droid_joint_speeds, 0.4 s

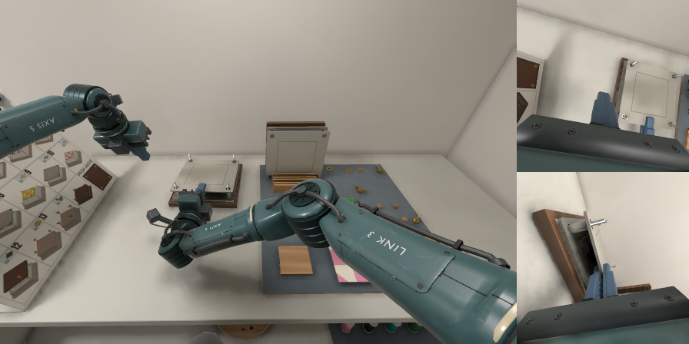R joints 72 -11 -119 58 0 -86 30, 623 43 55, 97 -23 -8, 8 -2 100, 4. L joints 93 25 -96 51 -86 62 14, 699 189 139, 39 -17 -90, -23 -97 9, 0. Torso joints 333. Base. Head -12 38. Camera 114 -17 494, 77 -16 -61, -20 -98 0

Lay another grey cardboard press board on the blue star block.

[0.00, 0.00, 0.01, 0.00, 0.01, 0.01, -0.01, 1.00, 0.00, 0.00, 0.00, 0.00, 0.00, 0.00, 0.00, 1.00, 0.000, 0.000, 0.000, 0.000, 0.00, 0.00]
